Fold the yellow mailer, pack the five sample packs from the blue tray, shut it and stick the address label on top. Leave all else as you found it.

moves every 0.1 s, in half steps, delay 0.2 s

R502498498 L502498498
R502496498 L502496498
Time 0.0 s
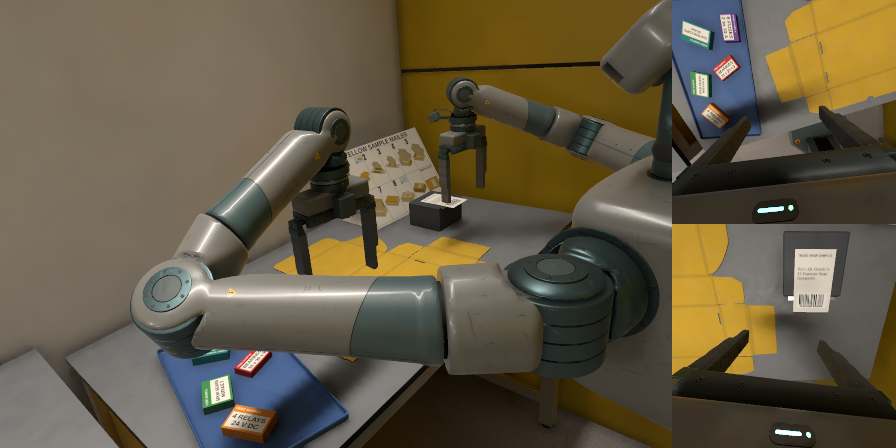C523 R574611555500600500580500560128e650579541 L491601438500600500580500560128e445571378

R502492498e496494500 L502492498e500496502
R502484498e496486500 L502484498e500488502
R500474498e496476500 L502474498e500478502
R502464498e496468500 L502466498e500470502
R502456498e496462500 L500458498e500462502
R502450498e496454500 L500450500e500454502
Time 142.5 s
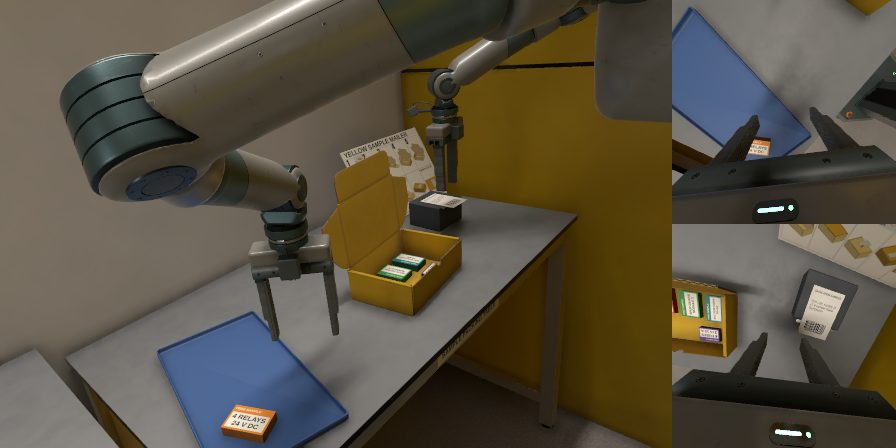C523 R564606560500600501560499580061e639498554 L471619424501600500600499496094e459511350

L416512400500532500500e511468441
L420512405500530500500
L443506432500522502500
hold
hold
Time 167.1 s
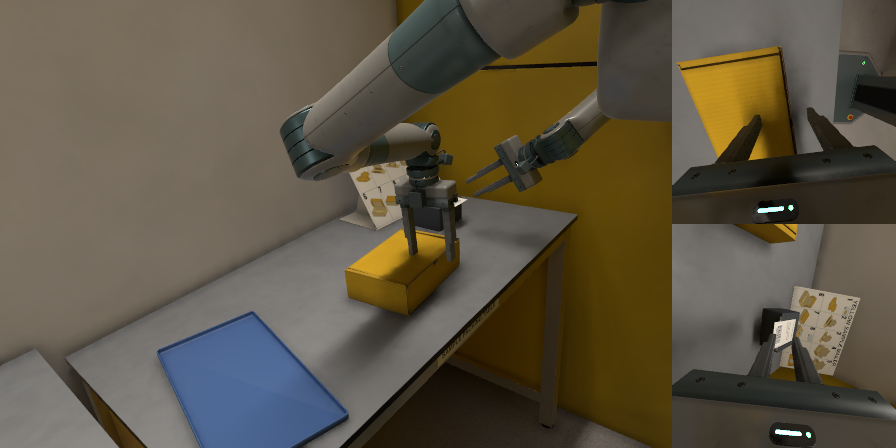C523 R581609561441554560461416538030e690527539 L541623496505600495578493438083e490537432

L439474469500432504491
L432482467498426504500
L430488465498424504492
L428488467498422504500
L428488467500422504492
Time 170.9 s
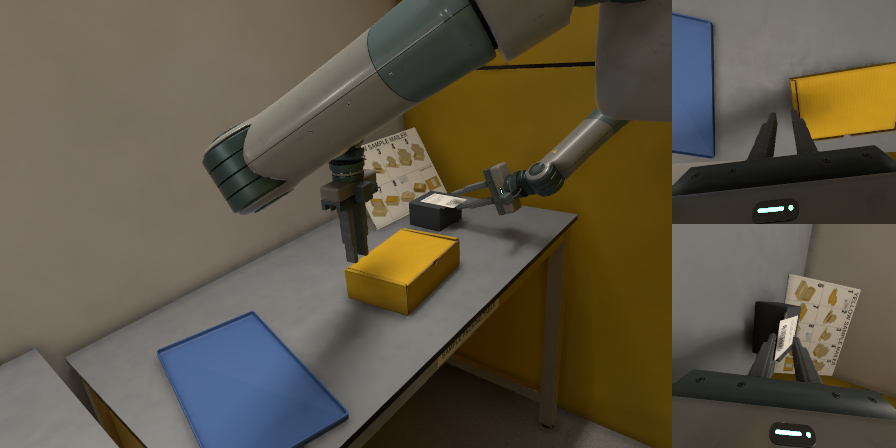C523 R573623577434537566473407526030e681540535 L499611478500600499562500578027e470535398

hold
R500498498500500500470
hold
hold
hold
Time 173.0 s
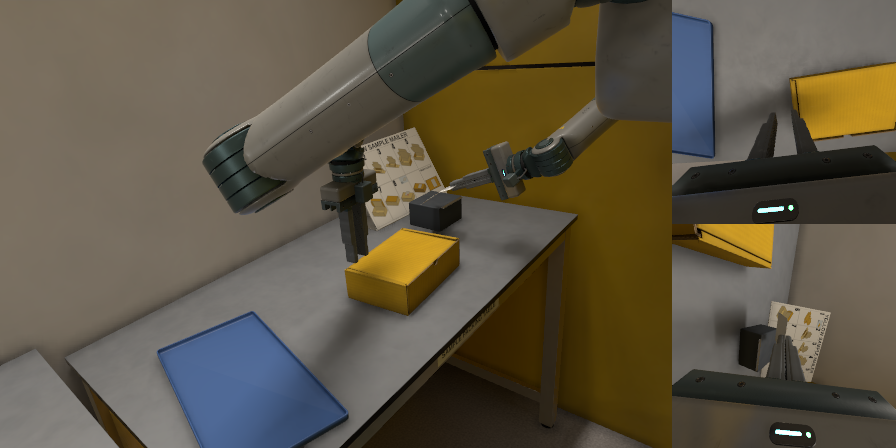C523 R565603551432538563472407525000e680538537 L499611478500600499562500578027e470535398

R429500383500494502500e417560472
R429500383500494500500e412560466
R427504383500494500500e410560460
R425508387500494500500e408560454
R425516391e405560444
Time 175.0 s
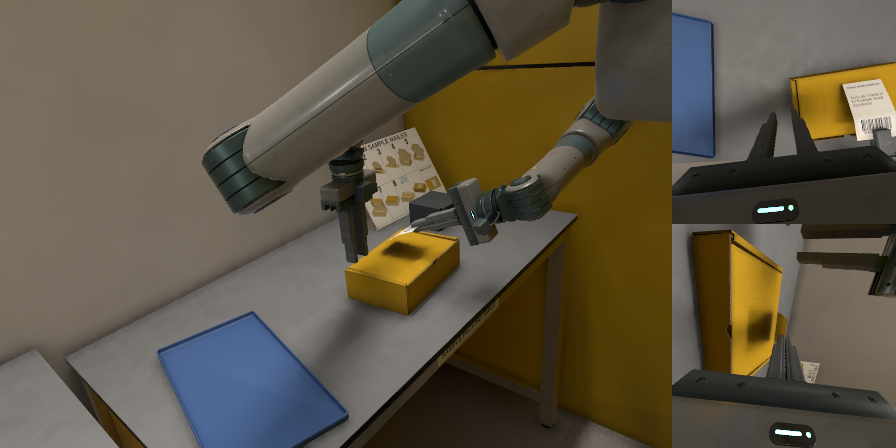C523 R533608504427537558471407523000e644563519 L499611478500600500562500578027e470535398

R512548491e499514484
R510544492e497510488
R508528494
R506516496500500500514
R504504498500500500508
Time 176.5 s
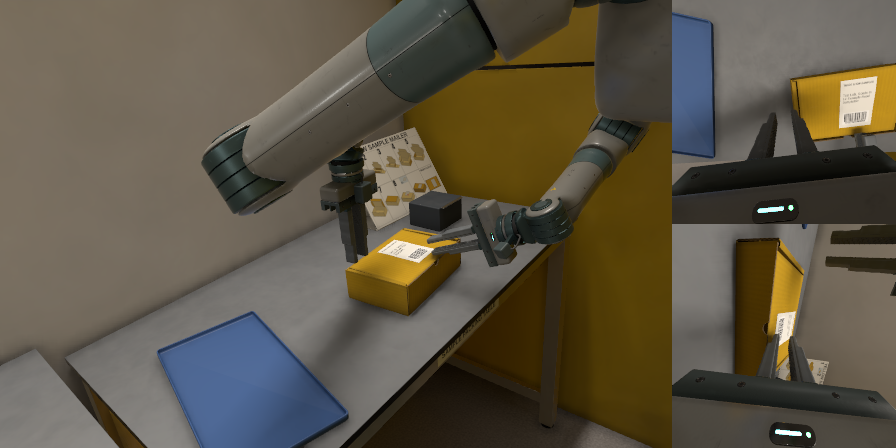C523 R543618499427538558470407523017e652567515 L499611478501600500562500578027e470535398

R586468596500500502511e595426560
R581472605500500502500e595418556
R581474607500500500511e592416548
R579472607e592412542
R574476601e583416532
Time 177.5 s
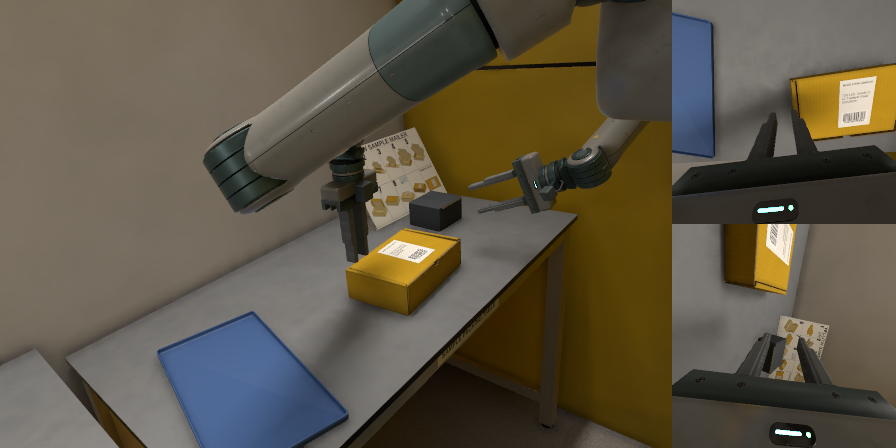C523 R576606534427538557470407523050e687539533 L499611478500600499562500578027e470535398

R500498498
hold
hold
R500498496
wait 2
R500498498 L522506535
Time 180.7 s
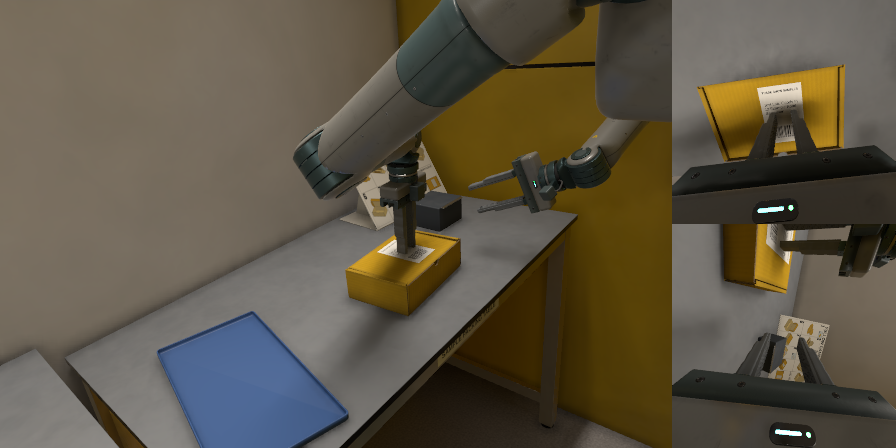C523 R576607534427538557470407523050e687539533 L528623508498600501562500578027e494544430

L508524490
L502512498
L502496498
L502482498
L500478498
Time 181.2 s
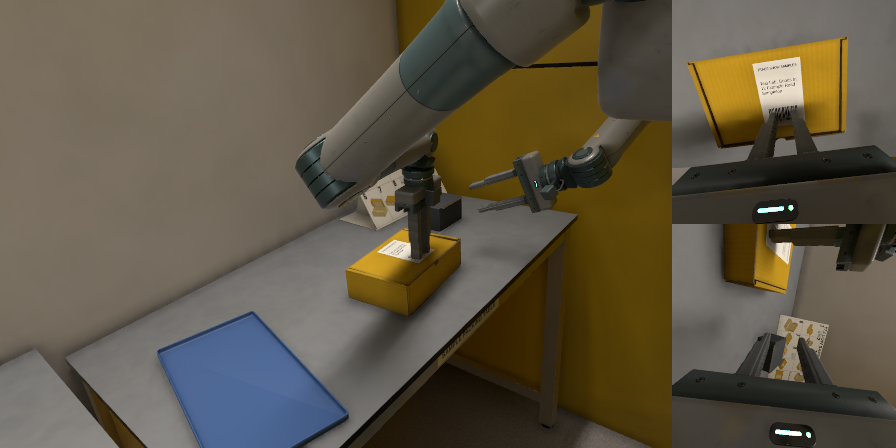C523 R576606534427538558470407523050e687538533 L535625502498600502562500578027e495547427

hold
hold
hold
hold
L500498498
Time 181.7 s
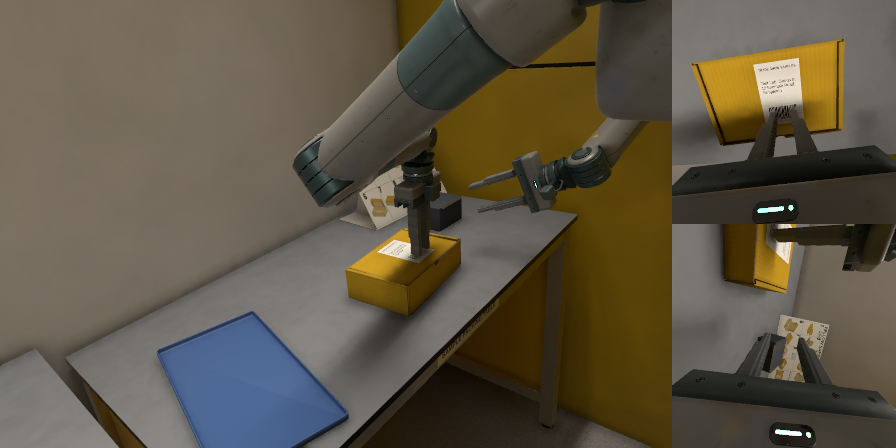C523 R576606534427538558470407523050e687539533 L535622502498600501562500578027e494546427

L496478490500500500506
L483442477
L462424454500500500504e445466468
L439434429e429466441
L424454407498500498508e424472415
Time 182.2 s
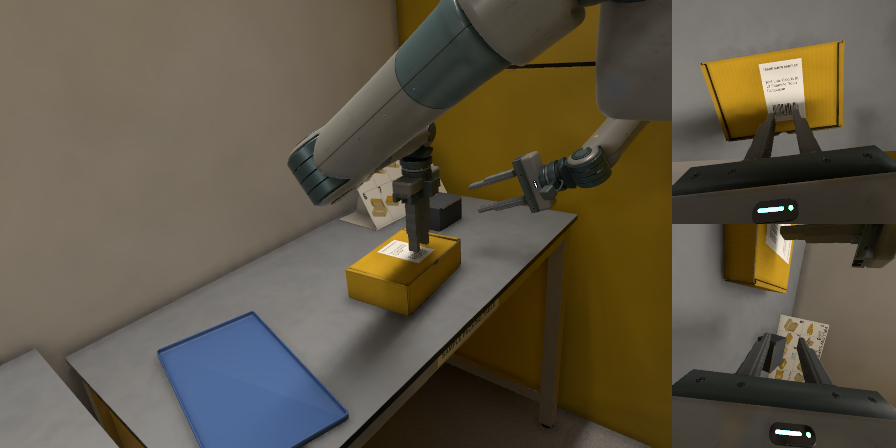C523 R576606534427538557470407523050e687539533 L534617500498600501562500578037e493545426

L413466396e426474401
L413470394498500498508e429472393
L413472394498500498500e433468391
L413470394498500498508
L413470394496500498500
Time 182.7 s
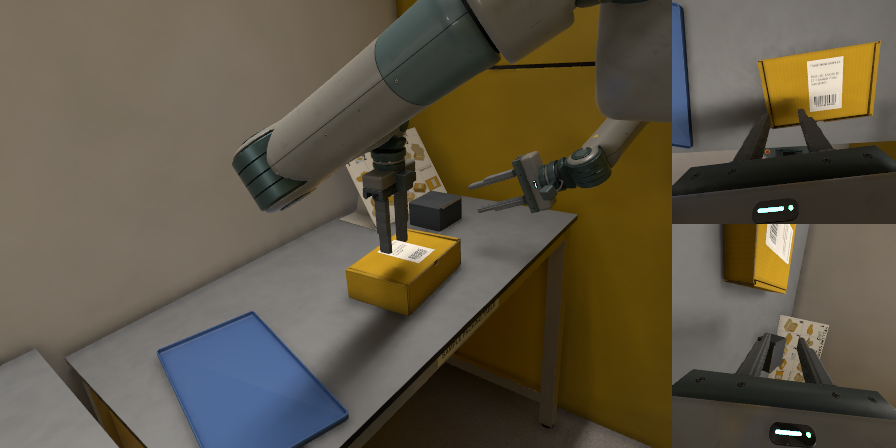C523 R576606534427538557470407523050e687539533 L517608481499600501562500578053e477539409

L428474411
L458486444
L483494477
hold
hold
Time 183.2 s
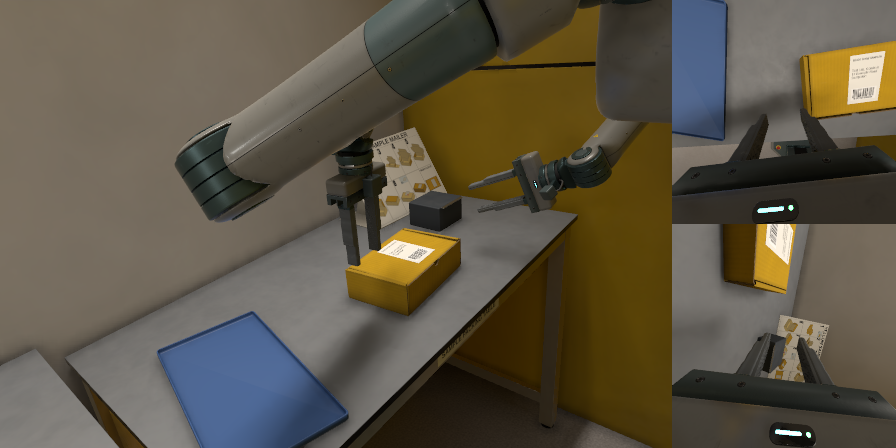C523 R576606534427538558470407523050e687539533 L502603463500600500562500578061e466532387

hold
hold
L500498496
hold
hold
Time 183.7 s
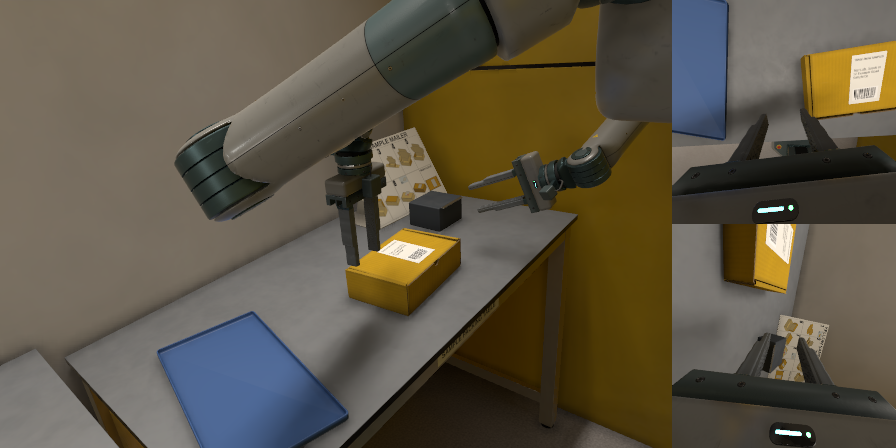C523 R576606534427538558470407523050e687539533 L502603463500600499562501578061e466532387

hold
hold
hold
hold
hold
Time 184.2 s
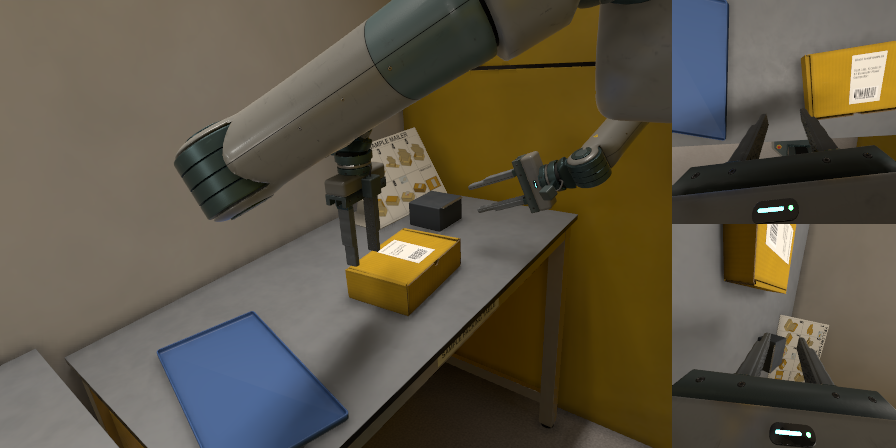C523 R576606534427538558470407523050e687539533 L502603463500600499562501578061e466532387

hold
hold
hold
hold
hold
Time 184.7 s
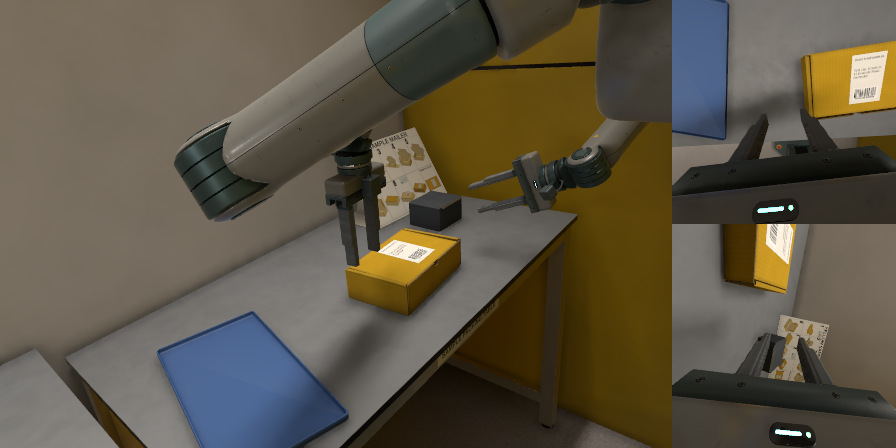C523 R576606534427538558470407523050e687539533 L502603463500600499562501578061e466532387

done
